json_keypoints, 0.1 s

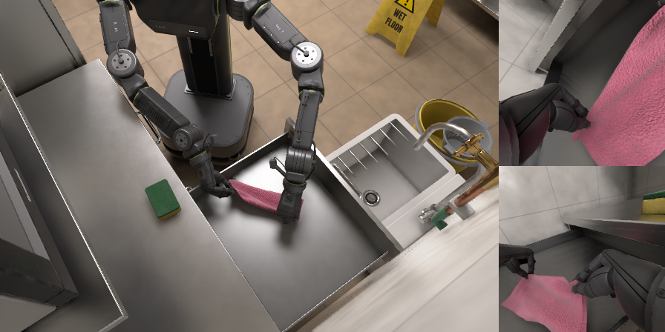R 631 280 71, 6 79 -61, 100 -5 4, 0, tips 13 32 106, 19 41 105, 7 41 107, -8 36 47, -18 35 43. L 667 457 41, 6 16 -99, -98 22 -2, 0, tips 10 -32 105, 20 -39 105, 3 -42 107, -8 -36 47, -18 -35 43. Camera 1042 416 1141, -42 -8 -90, -18 98 0
{"right": {"points": [623.4, 185.3, 144.4, 620.8, 280.6, 70.9, 640.7, 279.6, 71.6], "thumb": [12.7, 31.5, 105.7], "index": [19.1, 41.1, 105.2], "middle": [7.0, 41.5, 106.8], "ring": [-8.2, 35.8, 47.0], "little": [-18.4, 35.0, 42.9]}, "left": {"points": [660.4, 437.9, 159.3, 657.2, 459.5, 40.9, 676.7, 455.2, 41.3], "thumb": [9.9, -31.9, 105.5], "index": [19.5, -39.5, 104.6], "middle": [3.0, -41.9, 107.1], "ring": [-8.3, -35.7, 46.8], "little": [-18.2, -35.1, 42.7]}}

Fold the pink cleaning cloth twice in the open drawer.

{"right": {"points": [627.9, 182.5, 134.4, 626.6, 278.5, 61.6, 646.5, 277.4, 62.6], "thumb": [13.8, 52.2, 98.1], "index": [17.4, 33.0, 101.2], "middle": [3.6, 31.0, 100.7], "ring": [-8.3, 35.2, 47.5], "little": [-17.9, 34.3, 42.9]}, "left": {"points": [674.6, 432.3, 141.8, 672.7, 454.5, 23.4, 692.2, 449.6, 23.9], "thumb": [14.5, -53.2, 97.6], "index": [17.7, -33.9, 102.1], "middle": [4.3, -30.6, 101.0], "ring": [-8.4, -35.9, 46.6], "little": [-17.5, -34.4, 43.5]}}
